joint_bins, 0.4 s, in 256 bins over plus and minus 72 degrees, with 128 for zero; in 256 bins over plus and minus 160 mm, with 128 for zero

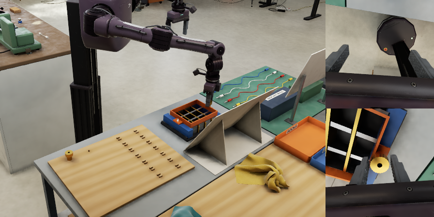R joints 85 4 -106 46 -74 8 142, 600 -65 91, 0 0 -100, 14 99 0, 38. L joints 142 22 -111 114 -70 43 151, 386 50 378, 0 0 -100, -51 -86 0, 110. Torso joints 841. Base. Camera 722 -1591 962, -20 83 -52, 97 26 5

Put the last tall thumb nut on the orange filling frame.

129 129 129 131 127 127 129 106 128 128 128 128 128 128 128 255 128 128 128 128
